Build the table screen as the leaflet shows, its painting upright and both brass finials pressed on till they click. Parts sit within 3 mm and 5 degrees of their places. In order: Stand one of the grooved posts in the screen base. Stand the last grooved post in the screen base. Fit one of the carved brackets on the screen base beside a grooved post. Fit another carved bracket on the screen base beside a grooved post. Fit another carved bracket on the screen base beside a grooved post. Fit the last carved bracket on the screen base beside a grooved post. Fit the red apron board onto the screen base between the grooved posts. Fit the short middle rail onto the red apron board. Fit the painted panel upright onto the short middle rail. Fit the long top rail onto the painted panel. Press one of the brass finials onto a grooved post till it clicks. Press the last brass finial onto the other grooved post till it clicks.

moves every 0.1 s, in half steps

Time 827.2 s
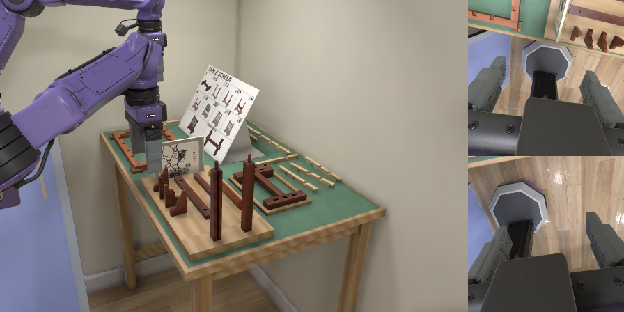C525 R460598446499600500548501412094e427558370 L445581553500600500549500413094e361526550

hold
R500494500 L500494500
R500482500e500482500 L500482500e500482500
R500466500e500464500 L500466500e500464500
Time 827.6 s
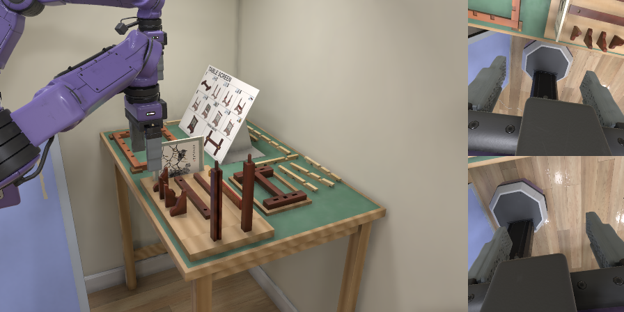C525 R460596446499600500548501412094e427557370 L445579553500600500549500413094e361526550

R498448501e500450500 L500450500e500450500
R497438500e498444501 L497438500e500448497
R497438500e498444501 L497438500e500450497
R500448500e498448501 L500446500e500452500
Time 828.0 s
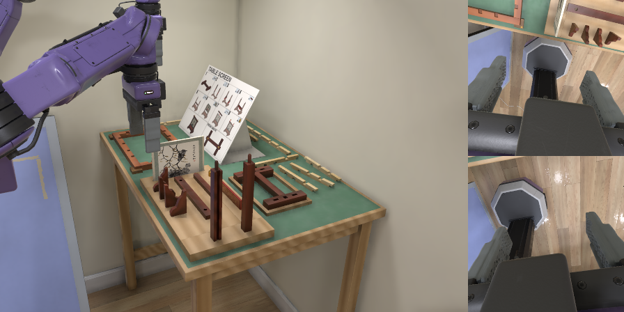C525 R460585446499600500548501412094e426547370 L445568553500600500549500413094e361517550

R500454500e500452500 L500454500e501452502
R503454500e500452500 L501454502e501452502
R500454500e502454499 L500456500e500450500
R500464500e503458497 L500464500e500452503
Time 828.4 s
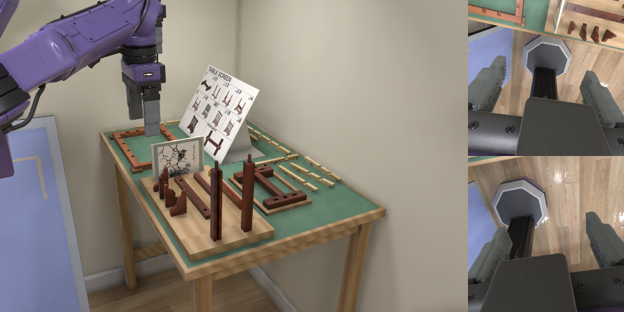C525 R460577446499600500548501412094e426539370 L445560553500600500549500413094e361508550

Le500468503
R500494500 L500492500
hold
hold
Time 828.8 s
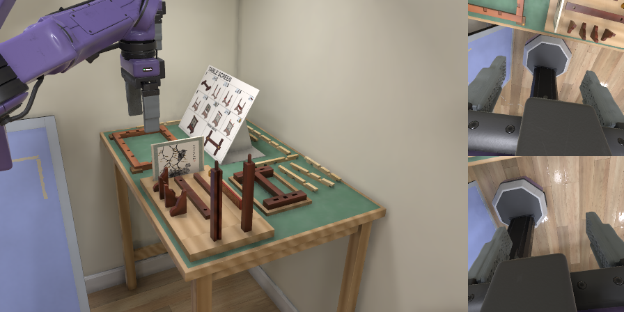C525 R460576446499600500548501412094e427535370 L445558553500600500549500413094e361504550

hold
hold
B501500500
B507500496
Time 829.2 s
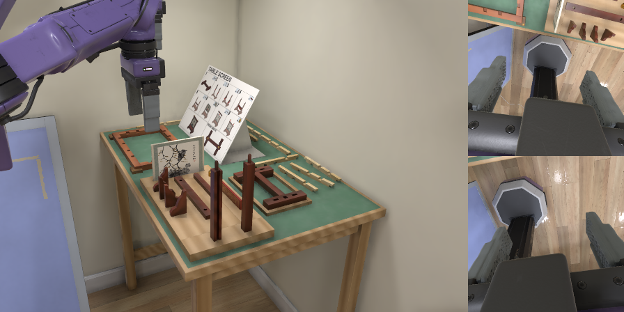C525 R460576446499600500548501412094e427535370 L445558553500600500549500413094e362504550

B519500490
B532500483
B544499477
R511504504 B553499471
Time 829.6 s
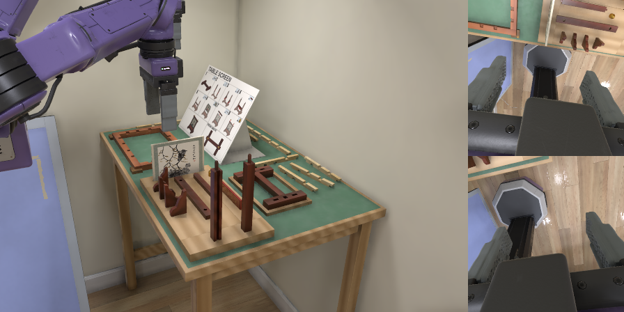C525 R472575446500600500543501410094e433535372 L463558554500600500544500410094e376504555

B560498468
B563498467
B562498468
B558498470
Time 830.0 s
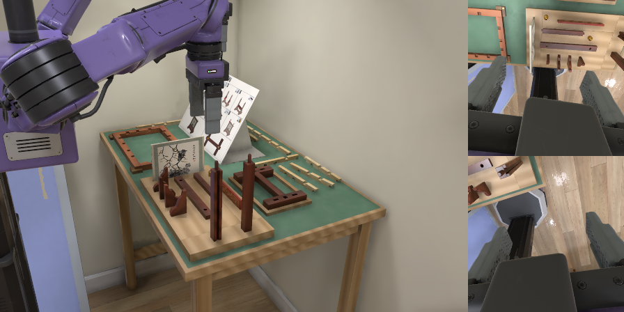C525 R493576445499600500534501406094e447535374 L496558553500600500535500406094e408504563

B552499473
B543499479
B531499484
R494496500 B517500490
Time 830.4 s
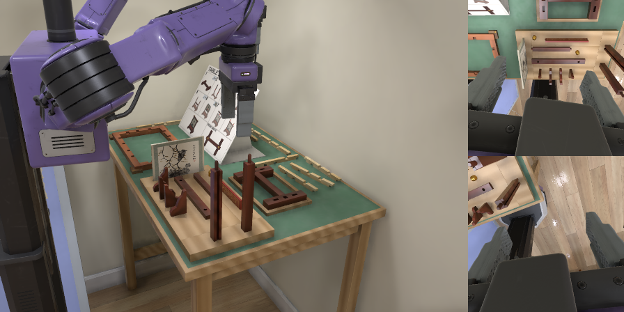C525 R508576443499600500528501404094e457535376 L517559552499600500529500404094e431504566

R490496498
hold
hold
L498500501
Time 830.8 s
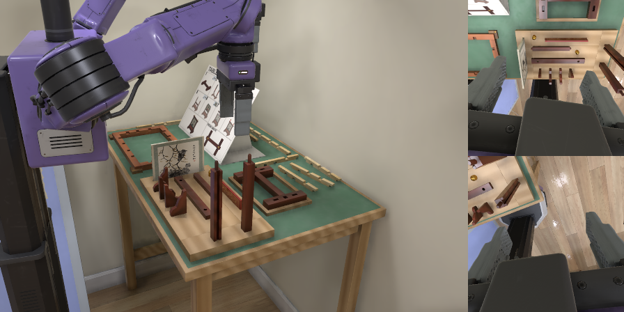C525 R506575443500600501528501404094e458535376 L514558551500600500529500404094e433504567

hold
hold
hold
hold
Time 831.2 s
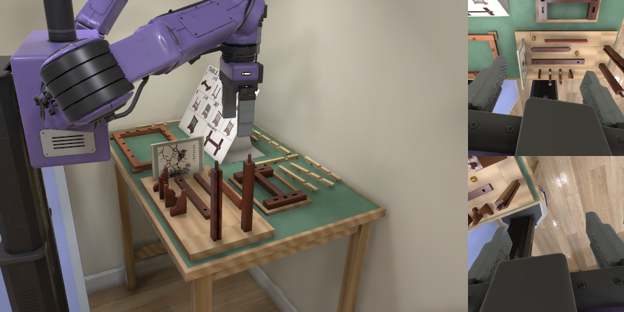C525 R507576443499600501528501404094e458535376 L516558551500600500529500404094e433504567

hold
hold
hold
hold
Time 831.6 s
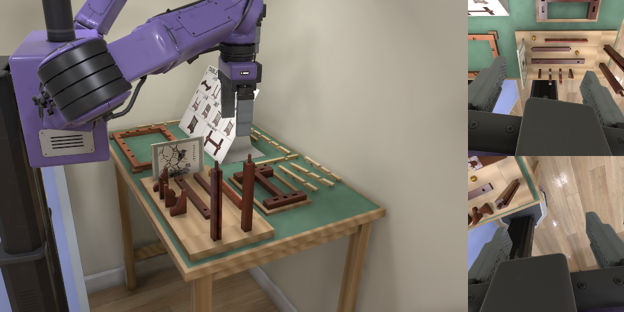C525 R507576443499600501528501404094e458535376 L515558551500600500529500404094e433504567

Le504508523
Le511520546
Le517532565
Le520538565
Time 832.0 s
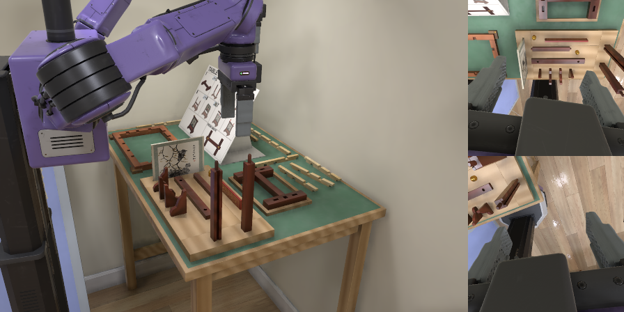C525 R506576443499600501528501404094e458535376 L515558551500600500529500404094e434507573

Le521544561
Le525548555
Le527552549
Le527554543
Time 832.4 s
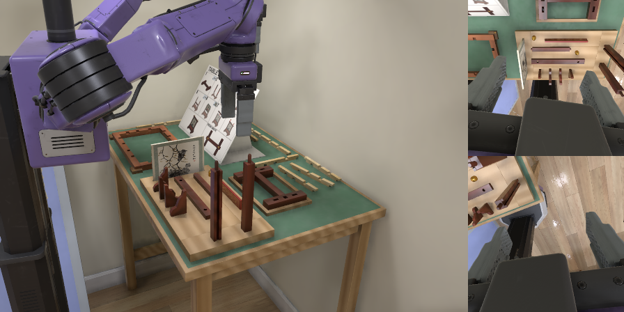C525 R507576443499600501528501404094e458535376 L515558551500600500529500404094e439515583

Le529554536
L500500500e530556532
L500504494500500500460e528552523
L499516477500500500460e524538509
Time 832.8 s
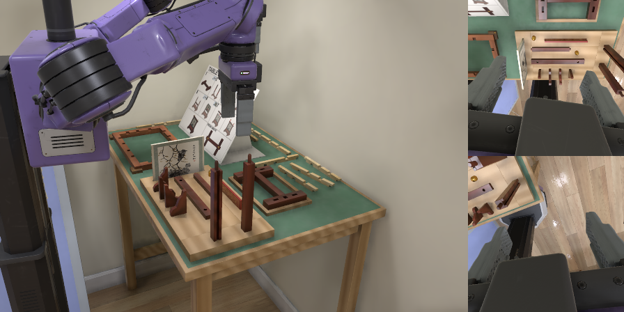C525 R507576443499600501528501404094e458535376 L515559551500600500529500404079e444525589

L500532455500498500460
L499546429502496499482
L500556412502494496500
L501562401500494494500e529516469
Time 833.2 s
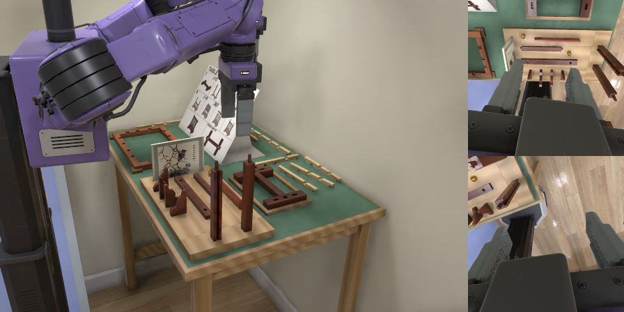C525 R507576443499600501528501404094e458535376 L515567538501600501532500405054e447528587

L503564397500492494500e532518461
L503564394502490493500e533518453
L503566394502488493500e532516445
L503566391502490493500e531516438
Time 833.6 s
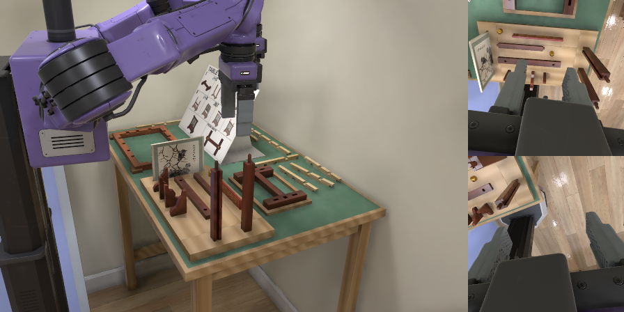C525 R507576443499600500528501404094e458535376 L516579519505600503538501407046e453531578

L503566391502490493500e531518433
L501564392502490493500e529518427
L501564395501490492500e525518422
L503566397501490492500e521522418
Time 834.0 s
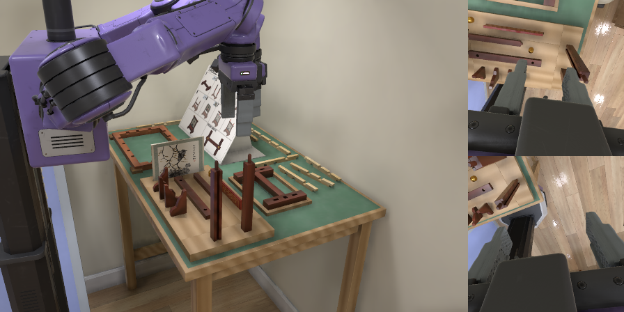C525 R507576443499600500528501404094e458535376 L517591500509600504543500410046e459534565

L504564398502490493500e519530412
L504560404502492493500e518540415
L504552417e513542427
L503540436500498497500
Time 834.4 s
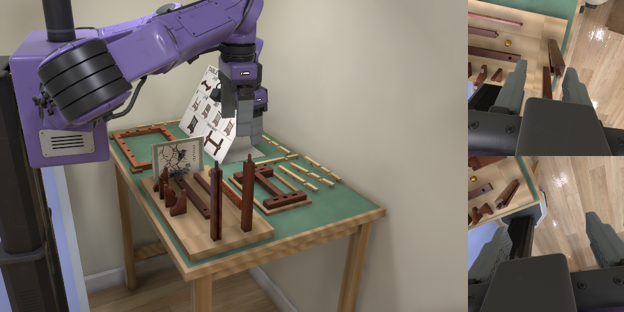C525 R507576443499600501528501404094e458535376 L517601483511599506547500412046e462541550

L501528459
hold
L500504494
L500500500499500498500
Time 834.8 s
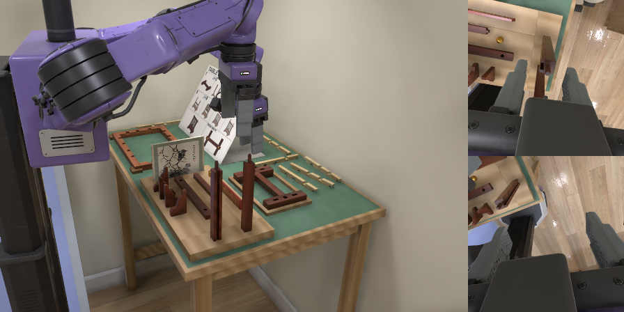C525 R507576443499600501528501404094e458535376 L517604479511599506548500412046e462543544

hold
hold
L499518496
L498536494
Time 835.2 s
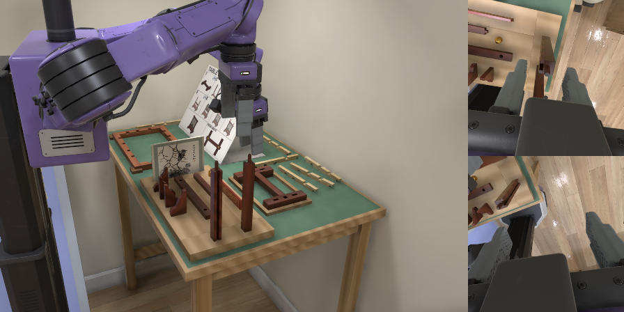C525 R507576443499600501528501404094e458535376 L517606479512599506548500412046e462544544

L496550493502502499500
L495552494e506526500
L496550495
L499548498499500498500
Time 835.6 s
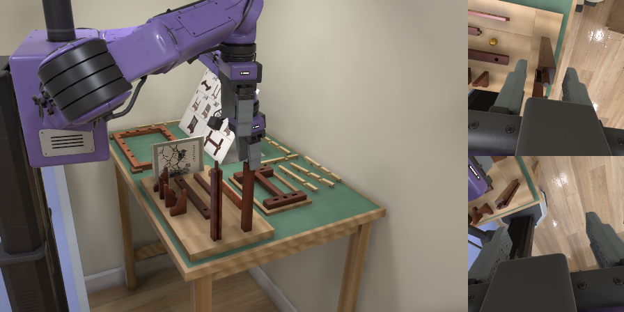C525 R507576443499600501528501404094e458535376 L516615478512599507547500412046e463548544

L500532500
hold
L500502500
hold
hold
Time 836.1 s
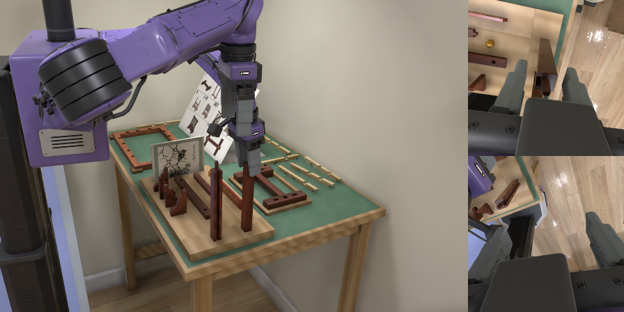C525 R507576443499600501528501404094e458535376 L517618478513599506547499412046e464550544

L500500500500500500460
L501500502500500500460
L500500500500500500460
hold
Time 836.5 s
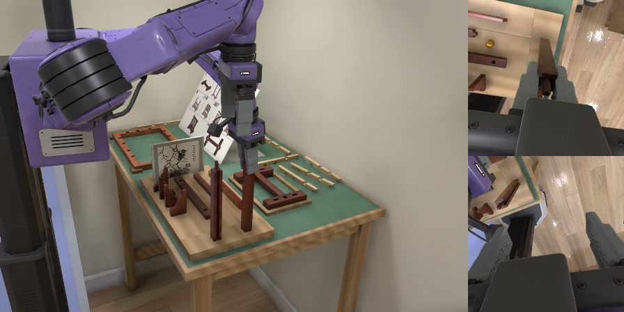C525 R507576443499600501528501404094e458535376 L517618478513599506547499412022e464550544

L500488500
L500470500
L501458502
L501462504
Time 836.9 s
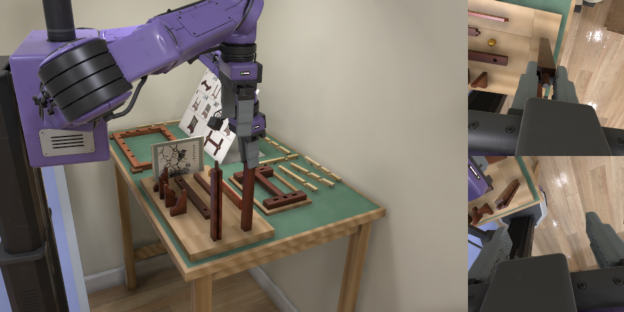C525 R507576443499600501528501404094e458535376 L517613478513599506547499412023e463547544

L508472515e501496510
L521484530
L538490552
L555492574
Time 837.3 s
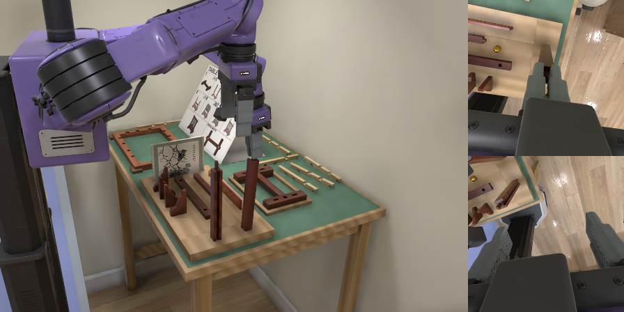C525 R507576443499600501528501404094e458535376 L521610483513599505547499412008e463547547

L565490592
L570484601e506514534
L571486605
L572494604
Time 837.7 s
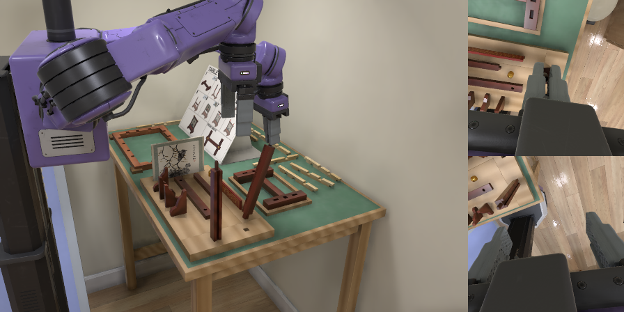C525 R507575443499600501528501404094e458535376 L534608502513599506547499412008e464549554

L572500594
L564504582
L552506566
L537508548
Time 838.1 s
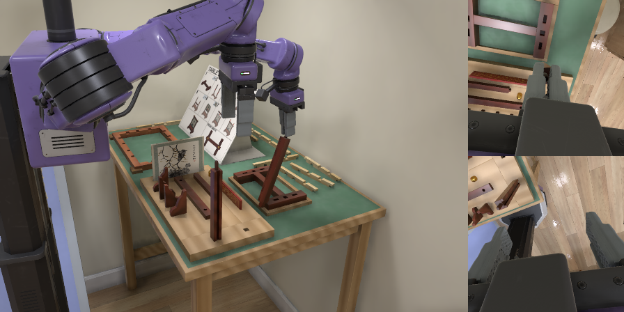C525 R507576443499600501528501404094e458535376 L546609516512599506547499412008e465552554

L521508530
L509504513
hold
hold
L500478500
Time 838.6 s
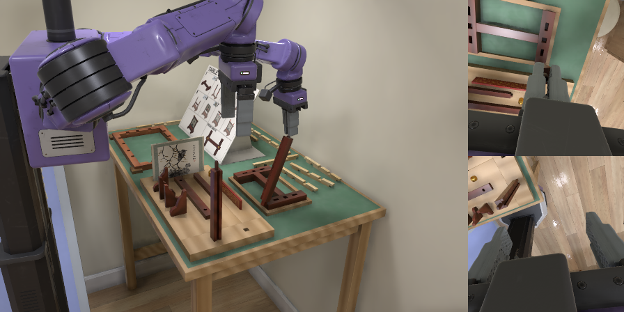C525 R507576443499600501528501404094e458535376 L547610519513599506547499412008e465554553

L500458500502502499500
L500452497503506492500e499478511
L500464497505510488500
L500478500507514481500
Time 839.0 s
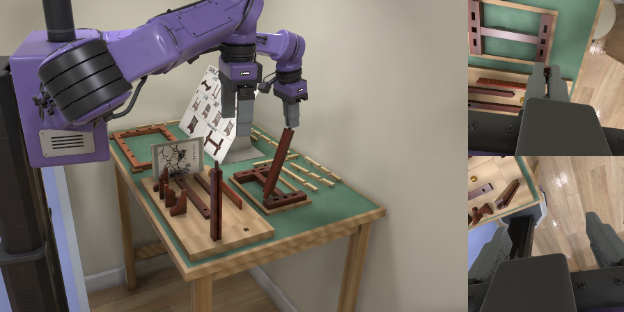C525 R507576443499600501528501404094e458535376 L548603518517598508544499410008e464550555

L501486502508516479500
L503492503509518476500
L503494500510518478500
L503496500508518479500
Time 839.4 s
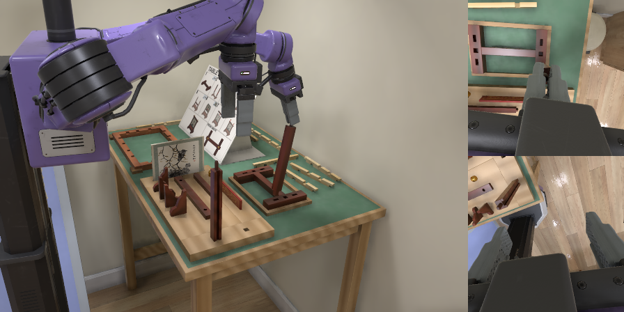C525 R507576443499600501528501404094e458535376 L548601519530595510536499407008e463546563

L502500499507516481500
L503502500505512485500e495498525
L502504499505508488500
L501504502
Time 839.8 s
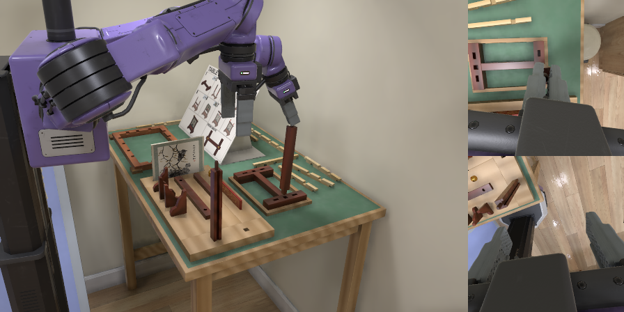C525 R507576443499600501528501404094e458535376 L549601519542590511527500404008e462545567

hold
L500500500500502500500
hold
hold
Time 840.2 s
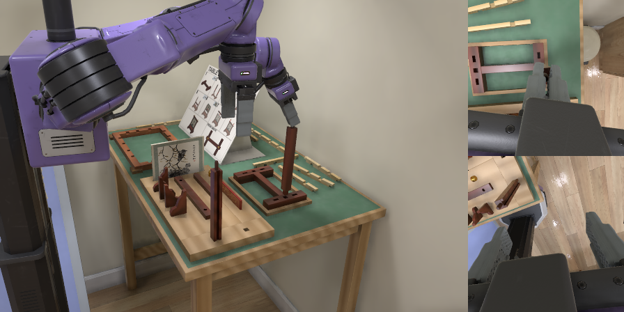C525 R507576443499600501528501404094e458535376 L549602518544589511525500403008e462545568

hold
L498502501502500499500
L499506498
L499508498
L499510498
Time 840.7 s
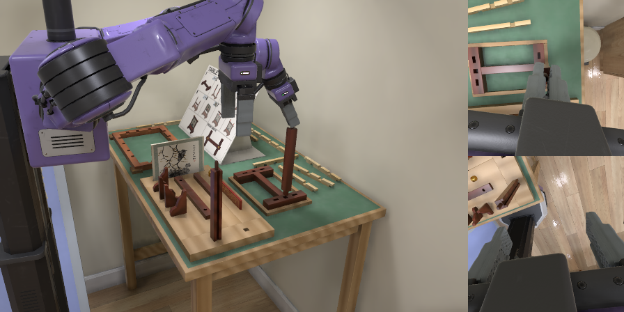C525 R507576443499600501528501404094e458535376 L549603518544589512525501403008e462545568

L500512500
L500514500
L500512500
L500510500
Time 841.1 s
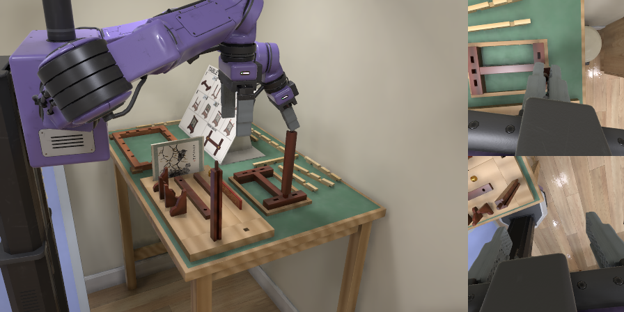C525 R507576443499600501528501404094e458535376 L549605518544589512525501403008e462546568

L499510498
L499510498
L500510500
L500510500
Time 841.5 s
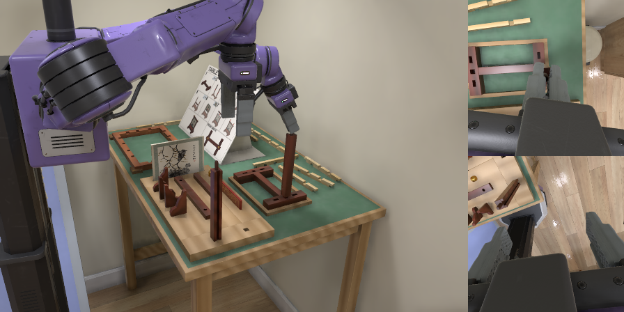C525 R507576443499600501528501404094e458535376 L549607518544589512525501403008e462547568

L500512503
L498512501
hold
hold
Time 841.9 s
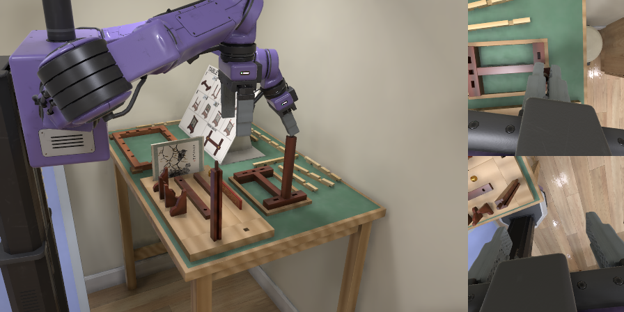C525 R507576443499600501528501404094e458535376 L549609518544589512525501403008e463547568

hold
hold
R500500494 L501504502500500500538
R499500487 L500500500
